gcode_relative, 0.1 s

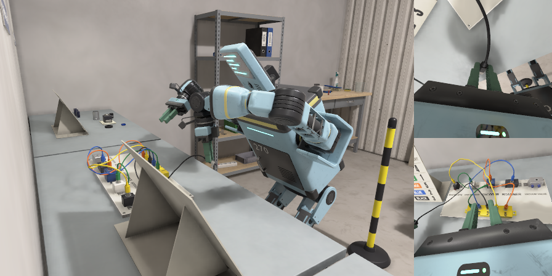R 525 -230 1092, 81 21 -55, 25 -97 0, 24. L 482 75 999, -5 16 -99, -75 -66 -7, 16. Base. Camera 1017 929 1354, -50 -82 -27, -85 52 1

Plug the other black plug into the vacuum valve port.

T2 G91 G1 X13.2 Y-15.2 Z15.7 A-3.3 B-3.4 C1.3 S0.0
